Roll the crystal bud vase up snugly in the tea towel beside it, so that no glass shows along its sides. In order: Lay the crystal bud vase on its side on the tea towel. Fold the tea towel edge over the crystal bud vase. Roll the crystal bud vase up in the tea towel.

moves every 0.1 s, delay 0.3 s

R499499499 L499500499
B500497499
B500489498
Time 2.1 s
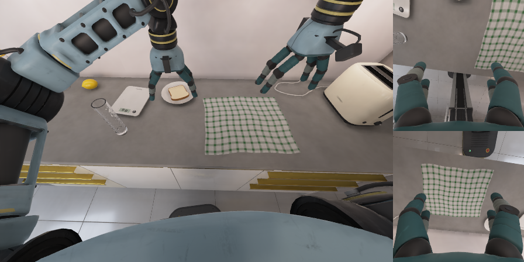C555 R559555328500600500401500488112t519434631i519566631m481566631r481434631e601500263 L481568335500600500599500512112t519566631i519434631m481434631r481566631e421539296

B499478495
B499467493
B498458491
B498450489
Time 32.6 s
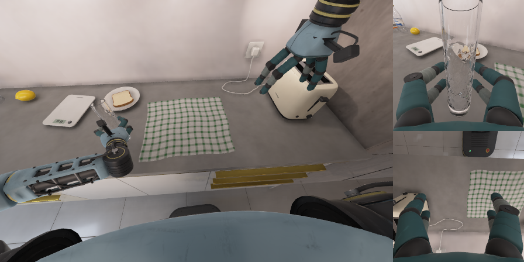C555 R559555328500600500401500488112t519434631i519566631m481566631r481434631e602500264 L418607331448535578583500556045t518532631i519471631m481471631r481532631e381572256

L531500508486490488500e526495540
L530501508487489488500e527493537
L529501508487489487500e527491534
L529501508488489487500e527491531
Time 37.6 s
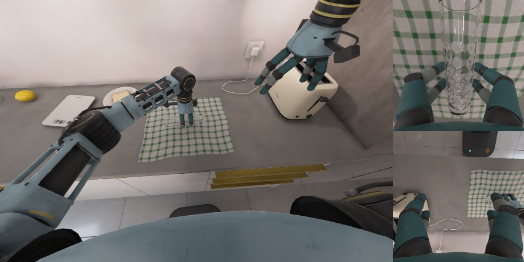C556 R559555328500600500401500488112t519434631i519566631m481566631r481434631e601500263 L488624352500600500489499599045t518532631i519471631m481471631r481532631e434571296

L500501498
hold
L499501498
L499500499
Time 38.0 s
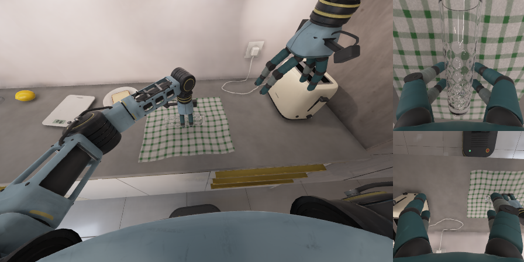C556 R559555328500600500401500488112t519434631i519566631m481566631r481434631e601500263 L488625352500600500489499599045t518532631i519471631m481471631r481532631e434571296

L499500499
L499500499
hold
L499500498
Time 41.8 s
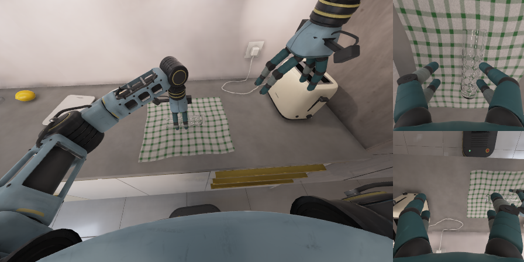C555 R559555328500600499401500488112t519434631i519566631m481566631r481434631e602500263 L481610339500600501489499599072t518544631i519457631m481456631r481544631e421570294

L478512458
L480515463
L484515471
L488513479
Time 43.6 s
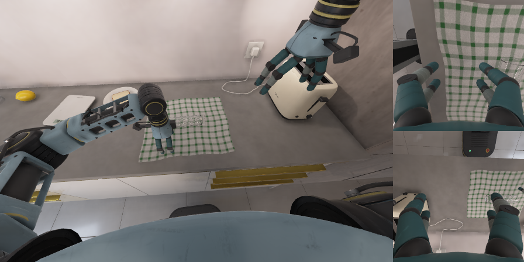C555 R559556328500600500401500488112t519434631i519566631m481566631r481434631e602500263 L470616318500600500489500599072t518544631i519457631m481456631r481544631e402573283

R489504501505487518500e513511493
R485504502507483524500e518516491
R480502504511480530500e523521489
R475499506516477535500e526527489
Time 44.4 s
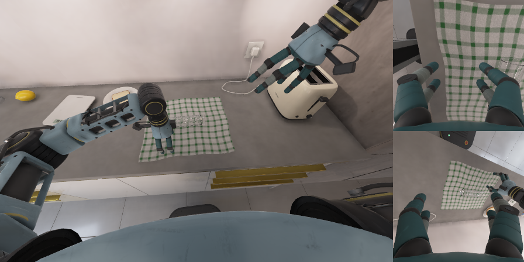C555 R549556330454588508419462455112t519434631i519566631m481566631r481434631e612510259 L470616318500600500489500599072t518544631i519457631m481456631r481544631e402573283

R472466523546492545500e526558496
R476465526548500542500e521564502
R480467529547508537500e516568508
R483474530544516531500
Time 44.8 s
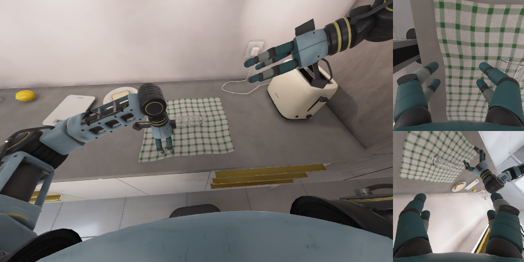C555 R539548337416548524453456423112t519434631i519566631m481566631r481434631e621525256 L470616318500600500489500599072t518544631i519457631m481456631r481544631e402573283

R481483530538521524500
R475497527530524515500e494569529 L499500499
R466513523521524505500
R458531518513523492500e481556537
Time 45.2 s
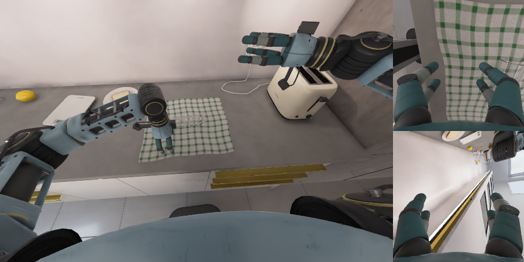C555 R533538347411497546456482412112t519434631i519566631m481566631r481434631e625546259 L470617318500600500489500599072t518544631i519457631m481456631r481544631e402573283

R454549514506520478500e478543539
R457570509499515462500e478527537
R465592503492509448500
R477607495486501438500
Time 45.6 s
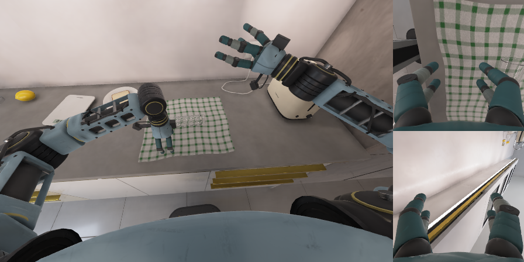C555 R522544355425487565434499424112t519434631i519566631m481566631r481434631e620564269 L470616318500600500489500599072t518544631i519457631m481456631r481544631e402573283

R485609483478492436500
R487597471472485440500
R484576459468480447500e464488549
R483555450467477453500e459483551
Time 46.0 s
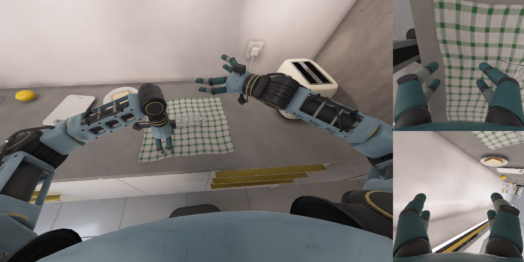C555 R514576356437536568438529427112t519434631i519566631m481566631r481434631e614567280 L470616318500600500489500599072t518544631i519457631m481456631r481544631e403573283

R487537447469476457500e456477548 Le500498501
R494522448473476460500e457475542
R502511453477477463500e460474534
R507503460481479468500
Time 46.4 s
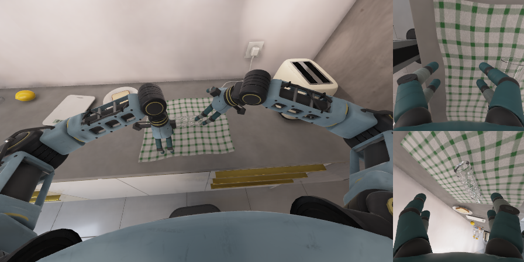C556 R509599341458584535474525407112t519434631i519566631m481566631r481434631e603562295 L470616318500600500489500599072t518544631i519457631m481456631r481544631e403573283

R509498468485483473500e471478520
R509496476488487479500
R507495484492491486500
hold
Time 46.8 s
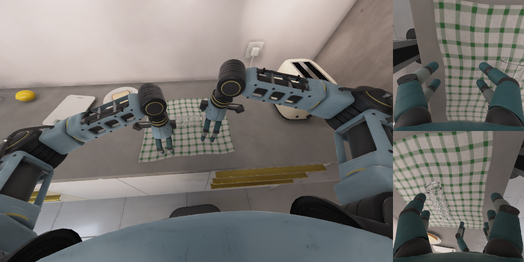C556 R512603327488599507504508400112t519434631i519566631m481566631r481434631e592556304 L470617318500600500489500599072t518544631i519457631m481456631r481544631e403572283

hold
hold
R500499499500500499500
hold
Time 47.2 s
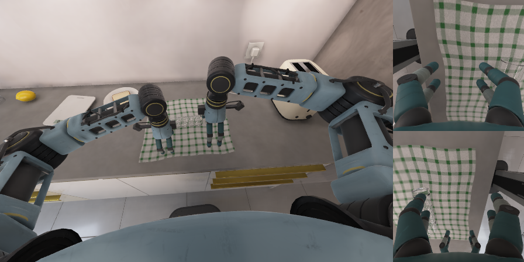C556 R514602323500600500512500401112t519434631i519566631m481566631r481434631e588553306 L470617318500600500489500599072t518544631i519457631m481456631r481544631e403573283

hold
R498505498t500508500i500492500m500492500r500508500 L500502499t500491500i500507500m500508500r500492500
R497511498t500512500i500488500m500488500r500512500 L500505500t500488500i500511500m500512500r500489500
R495518497t500511500i500489500m500489500r500511500 L500509500t500489500i500511500m500511500r500489500
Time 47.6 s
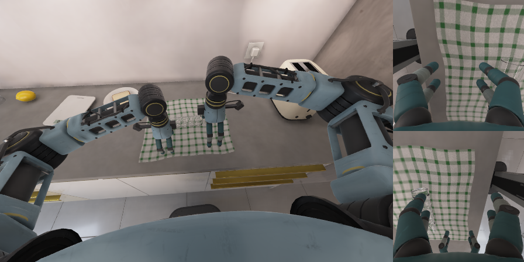C556 R514602323501600500512500401112t519434631i519566631m481566631r481434631e588553307 L470617318500600500489500599072t518544631i519457631m481456631r481544631e403573283

R493523497t500511500i500489500m500489500r500511500e495507502 L500511500t500497499i500505499m500505499r500495499
R493527497t500511500i500489500m500489500r500511500 L500512500t500497500i500504500m500504500r500496500
R493529497t500511500i500489500m500489500r500511500 L500513499t500496500i500506499m500506499r500494499
R494530498t500511500i500489500m500489500r500511500 L500513499t500491499i500512498m500512498r500488498
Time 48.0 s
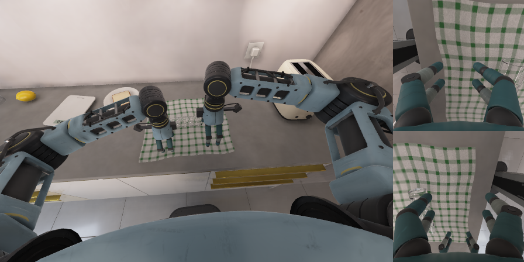C556 R512607323501600500512500401090t519447631i519554631m481553631r481447631e587555307 L470619318500600500489500599050t518533631i519467631m481467631r481534631e403573283

R495529498t500511500i500489500m500489500r500511500 L500514499t500500501i500501500m500500501r500499500
R496530498t500511500i500489500m500489500r500511500 L500514499t500503501i500497501m500497501r500503501
R497530498t500505500i500491500m500491500r500509500 L500514500
R499529498t500504500i500495500m500495500r500505500 L500513500t500502500i500497500m500497500
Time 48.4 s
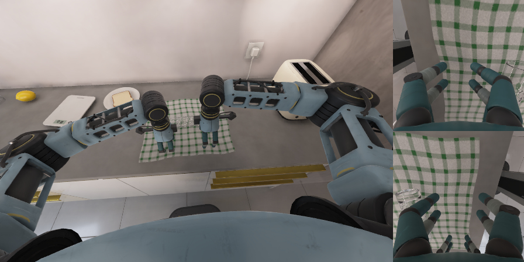C556 R510616323501600499512499401063t519462631i519541632m481541632r481459632e585558307 L470624318500600500489500599037t518527631i519474630m481474630r481526630e403575282

R500526498t500503499i500497499m500497499r500503499 L500511499
R500521498t500510498i500487497m500487497r500513497 L500509499
R500516499t500500499i500499500m500499500r500501500 L500506499
Rt500498500 L500504499
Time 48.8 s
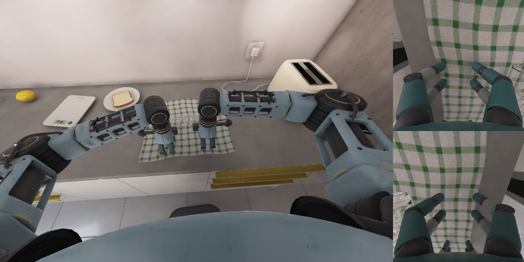C556 R510626322501600499512499401048t519469631i519533631m481533631r481467631e584563307 L470628318500600500489500599046t518532631i519469631m481469631r481531631e403577282

hold
Rt500498501
Ri500501500m500501500r500499500
hold
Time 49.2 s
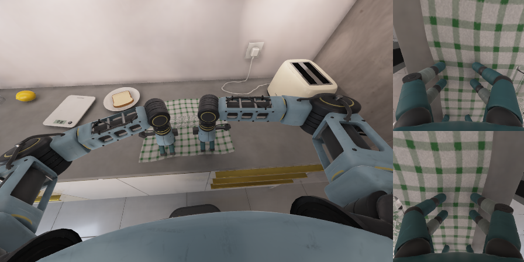C556 R510630322501600500512500401045t519470630i519530631m481530631r481470631e583565307 L470630318500600500489500599046t518532631i519469631m481469631r481531631e403577281

hold
hold
hold
R500499498
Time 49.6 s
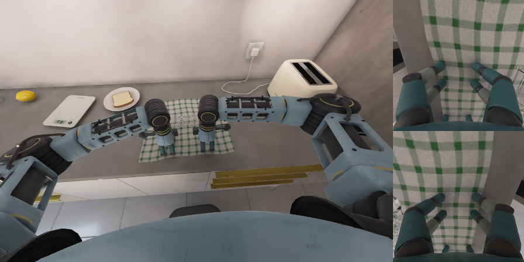C556 R510630322501600500512500401046t519469631i519531631m481531631r481469631e584565307 L470630318500600500489500599046t518532631i519469631m481469631r481531631e403577281

hold
hold
hold
hold
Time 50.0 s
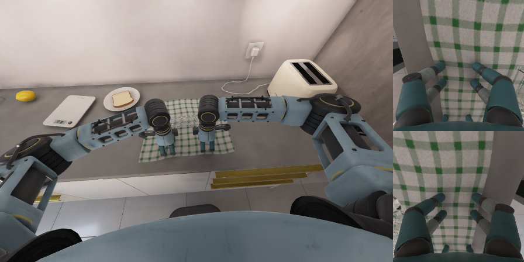C556 R509630322501600500512500401047t519469631i519531631m481531631r481469631e584565307 L470630318500600500489500599046t518532631i519469631m481469631r481531631e403577281

R500501499 L500500499
R500502499 L500501499
L500502499
R500502499 L500503499
R500503499 L500503499
R501503499 L500503499
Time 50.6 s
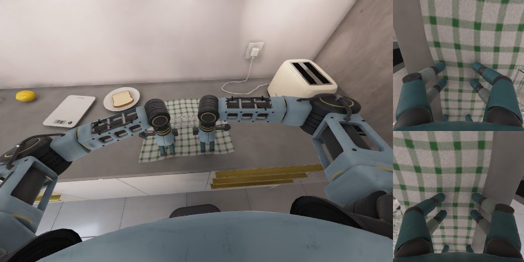C556 R509630322501600500512500401047t519469631i519531631m481531631r481469631e583565307 L470630318500600500489500599046t518532631i519469631m481469631r481531631e403577281

R501503499 L500503499
R501504499
R500503499
Lt500499499
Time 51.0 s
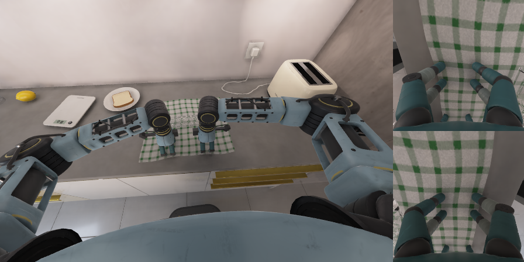C555 R510631322501600500512500401046t519469631i519531631m481531631r481469631e584565307 L470631319500600500489500599046t518532631i519469631m481469631r481531631e403578281

hold
Rr500501500 Lr500500499
hold
L500502499t500500501i500499501
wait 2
R500502500t500505500i500495500m500495500r500505500 L500502500t500495500i500505500m500505500r500496500
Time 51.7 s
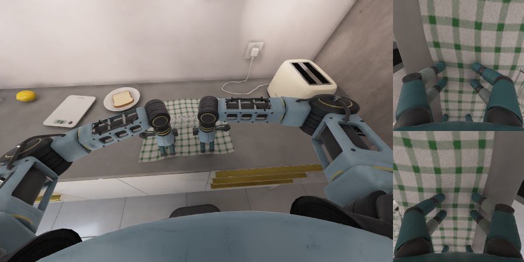C555 R509631323500600500512500401046t519469631i519531631m481531631r481468631e583565307 L470631319500600500489500599045t518531631i519469631m481469631r481531630e403578282

R500502501 L500502501r500496501
R500502502t500505500r500505500 L500502502t500495500i500505500r500496501
R500502503t500505500i500495500m500495500r500505500 L500502503t500495500i500505500m500505500r500496500
R500502503t500505500i500495500m500495500r500505500 L500502503t500495500i500505500m500505500r500495500
R500502503t500505500i500495500m500495500r500505500 L500502503t500495500i500505500r500495500
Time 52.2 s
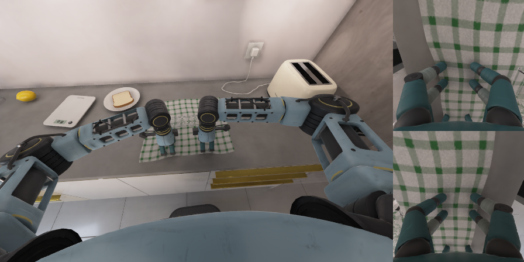C555 R509631323500600500512500401039t519472631i519528631m481528631r481472631e583565307 L470631319500600500489500599038t518527631i519472631m481472631r481528631e403578282

R500502503t500506500i500495500m500495500r500505500 L500502503t500495500i500505500m500504500r500495500
R500502503t500506500i500495500m500495500r500505500 L499502503t500495500i500505500m500504500r500495500
R500502503t500506500i500495500m500495500r500505500 L499502503t500495500i500505500m500504500r500496500
R500502503t500506500i500495500m500495500r500505500 L499502503t500495500i500505500m500504500r500496500
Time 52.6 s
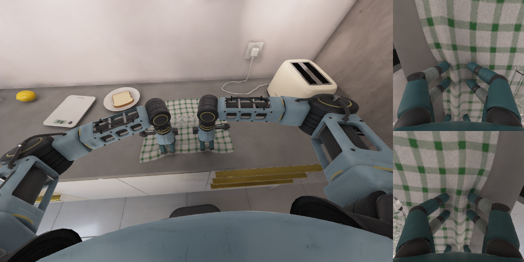C555 R509631324501600500512500401029t519477631i519523631m481523631r481477631e583565307 L470631320500600500489500599028t518522631i519477631m481477631r481523631e404577282

R500502503t500506500i500495500m500495500r500505500 L500502503t500495500i500504500m500504500r500496500
R500502503t500506500i500495500m500496500r500505500 L500502503t500495500i500504500m500504500r500496500
R500502503t500506500i500495500m500496500r500505500 L500502503t500495500i500504500m500501500r500496500
R500502503t500506500i500495500m500496500r500505500 L500501503t500495500i500504500m500498500r500496500
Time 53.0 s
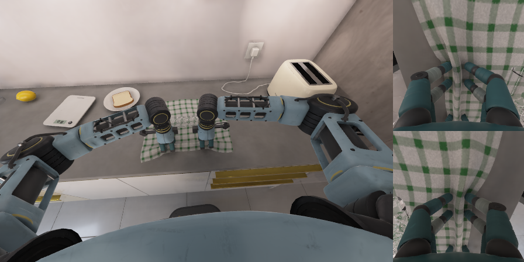C555 R509631325501600500512500401017t519484631i519517631m481517631r481482631e582565308 L469631322500600500489500599018t518517631i519483631m481481631r481518631e404577282

R500502503t500506500i500495500m500496500r500505500 L499502503t500495500i500504500r500496500
R500502502t500506500i500496500m500496500r500505500 L499502503t500495500i500504500r500496500
R500502502t500506500i500495500m500496500r500505500 Lt500495500i500504500r500496500
Rt500506500i500496500m500496500r500505500 Lt500495500i500504500r500496500
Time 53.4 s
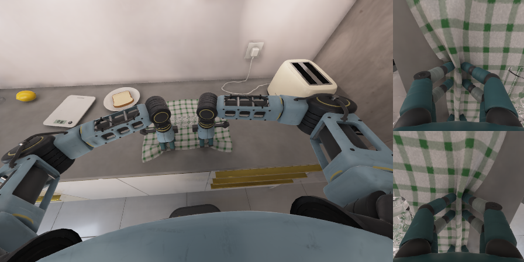C555 R509631327501600500512500401004t519491631i519511631m481513631r481488631e582565308 L469631323500600500489500599008t518511631i519487631m481481630r481513631e404577283

Rt500501499i500495500m500496500r500505500 Lt500495500i500499500m500499501r500496501
Rt500500499i500499499m500496500r500505500 L500502501t500495500i500499500r500496501
Rm500495500r500506500 Lt500495500r500496501
Rm500494499r500504499 L500502500r500495500
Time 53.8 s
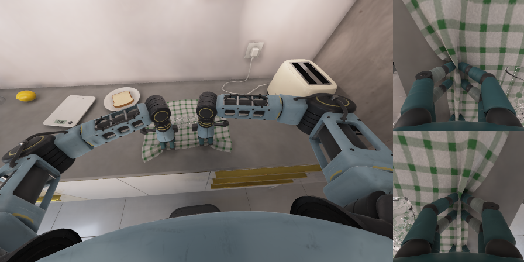C555 R509631328501600500512500401000t519494632i519510632m481509631r481493631e582565308 L469631324500600500489500599001t518505631i519488631m481481631r481509631e405577283

R501502499t500505498i500492498m500493497r500507497 Lr500495500
Rt500511495i500483493m500484492r500516491 Lt500496498i500507498m500506498r500495497
Rt500516491i500476487m500476486r500524485 Lt500490495i500516494m500516495r500487493
Rt500517491i500475486m500475486r500525485 Lt500484491i500525488m500524490r500480487
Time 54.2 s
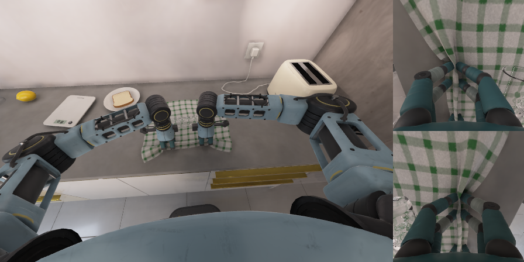C555 R509631327500600500512500401000t519493631i519510631m481509632r481493632e582565308 L469631324500600500489500599000t518502632i519485631m481480631r481503631e405577283

Rr500525485 Lt500483490i500526487m500522490r500481487
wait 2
Lr500481488
R500500500 L500500499
R501496500 L501496499
R500491501m500475486 L501491500500499499500
R500484503 L500484502
R500477506 L499477505
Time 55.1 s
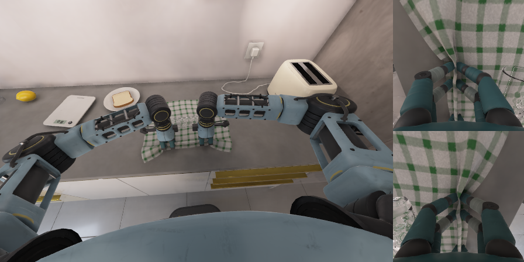C555 R509631327500600500512500401000t518493631i519509631m481509632r481493632e582565308 L469631324500600500489500599000t518501631i519486631m481484630r481500629e405577283

R499472509 L499472509
R499471513 L498470513
R499471517 L498471516
R498474519 L498473519
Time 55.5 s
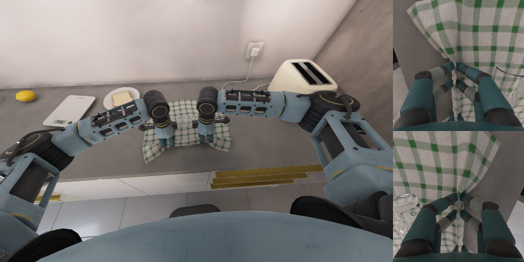C556 R509625329500600500512500401000t518493631i519509631m481509632r481493632e582562308 L469624325501600500488500599000t518501631i519486631m481484630r481500629e405575284

R497476521 L498476522
R497479523 L497478524
R497481525 L497482526
R496485528 L496485528
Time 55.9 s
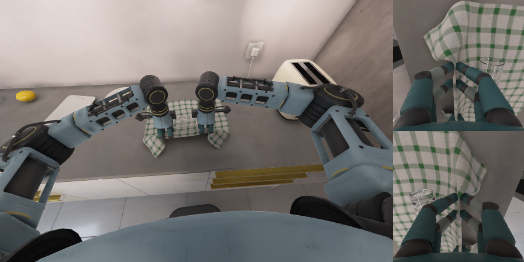C556 R508616335501600500512500401000t518493631i519509631m481509632r481493632e580559309 L468616331501600499488501599000t518501631i519486631m481484630r481500629e407571287

R496489530 L496490529
R496495530 L496495530
R496499530 L497500530
R497505528 L497505528
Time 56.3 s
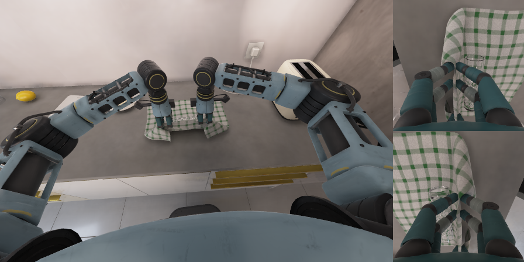C556 R507611344501600499512499401000t518493631i519509631m481509632r481493632e576557311 L467611340501600499488501599000t518501631i519486631m481484630r481500629e411567290

R497509526 L497509526
R498513522 L497512522
R499515516 L498515517
R499515512 L499515512
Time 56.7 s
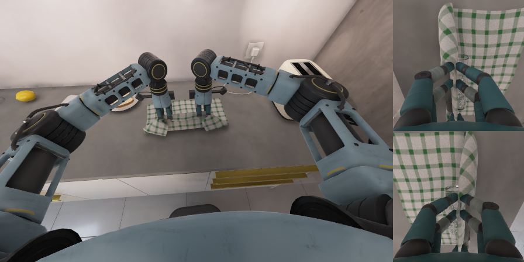C556 R506612353501600499512499401000t518493631i519509631m481509632r481493632e570557312 L466612349501600499488501599000t518501631i519486631m481484630r481500629e416566293

R500513509 L499514509
R500510507 L499510506
R500506505 L499507505
R499504503
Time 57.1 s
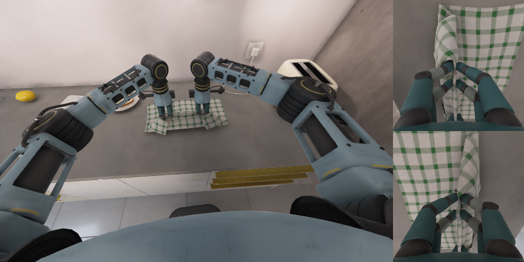C556 R505616358501600499512499401000t518493631i519509631m481509632r481493632e566559312 L466616355501600499488501599000t518501631i519487631m481484630r481500629e419567294

hold
R500500500501501500500
hold
hold
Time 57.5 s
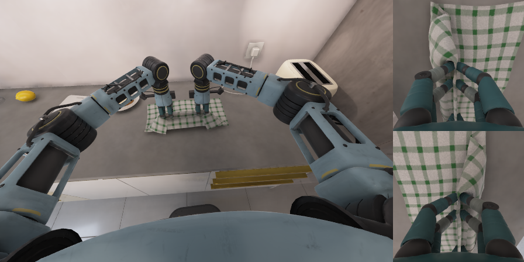C556 R505618360501600499512499401000t518493631i519509631m481509632r481493632e565559312 L466618356501600500488501599000t518501631i519487631m481484630r481500629e421567294

hold
hold
hold
L500500499
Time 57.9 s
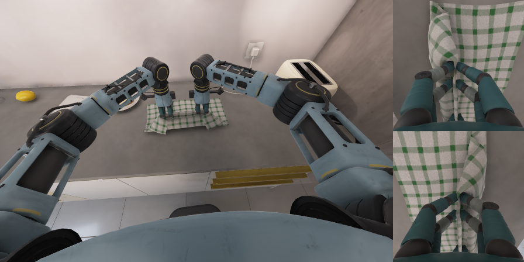C556 R505618360501600500511500401000t518493631i519509631m481509632r481493632e565559312 L466618356501600500488500599000t518501631i519487631m481484630r481500629e420567294

R500500500 L500500501
R500499499 L500499498
L500499498
R500499498
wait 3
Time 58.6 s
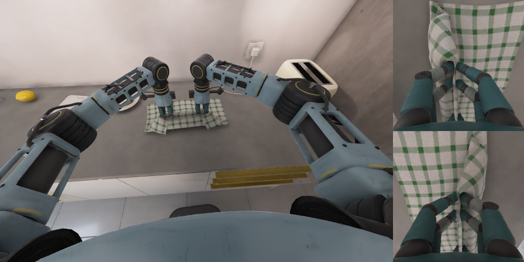C556 R505618360501600500511500401000t518493631i519509631m481509632r481493632e565559312 L466618356501600500488500599000t518501631i519487631m481484630r481500629e420567294

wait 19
R500499500500499500500 L500498502
R500497501 L500497505500501501500
R499497503 L499498508
R499498506 L499499508
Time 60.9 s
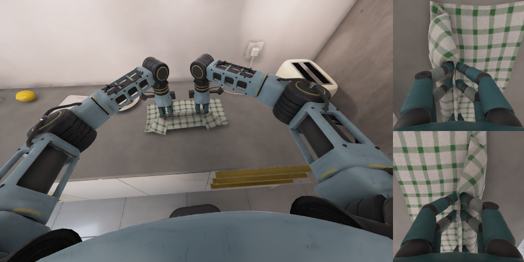C556 R505618360501600500512500401000t518493631i519509631m481509632r481493632e565559312 L465618356501600500488500599000t518501631i519487631m481484630r481500629e421567294

R499500508 L499501509
R499502509 L499501509501500500500
R499503509 L498502509
R499504509 L498503508
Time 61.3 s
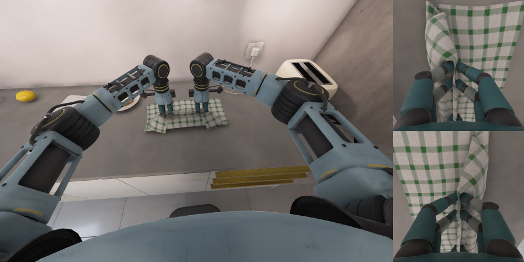C556 R505618362501600500512500401000t518493631i519509631m481509632r481493632e563559312 L465618359500600499489501599000t518501631i519487631m481484630r481500629e424566295

R499504509 L499504508
R499505508 L499505508
R499505507 L499505508
R500506506 L499505507
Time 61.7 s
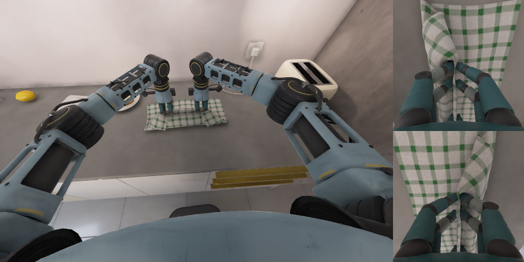C556 R504619366501600500512500401000t518493631i519509631m481509632r481493632e560559312 L465619363500600500488500599000t518501631i519487631m481484630r481500629e426565296

R500505505 L499505505
R500504504 L500504504
R500503503
hold
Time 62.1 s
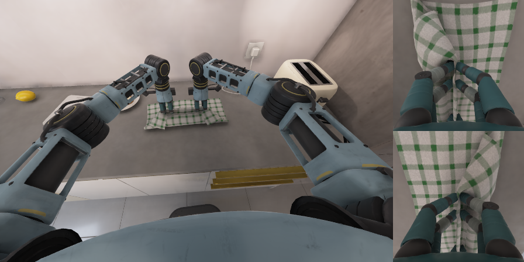C556 R504621368501600500512500401000t518493631i519509631m481509632r481493632e557560312 L464621365500600500489500599000t518501631i519487631m481484630r481500629e430565297

R500500499
hold
hold
hold
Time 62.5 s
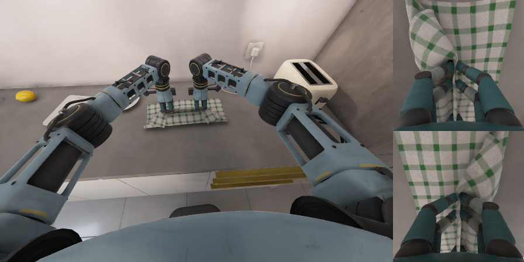C556 R504622369501600500512500401000t518493631i519509631m481509632r481493632e555560312 L464622366500600500489500599000t518501631i519487631m481484630r481500629e431565297

hold
hold
hold
L500499497
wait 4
